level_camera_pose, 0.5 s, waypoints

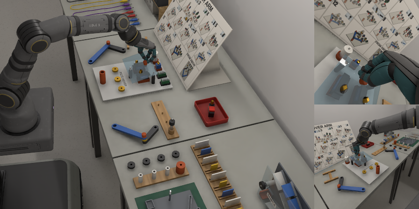R -2 1053 1303, 1 100 0, 99 -1 14, 0, tips 15 37 102, 21 41 105, 3 44 105. Camera 1134, 3 71 71, 100 -4 0
R499763576501600500599499514000t500500500i500500500m500500500

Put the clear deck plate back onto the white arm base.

R499763576501600500599499514027t498479502i499520500m500517500
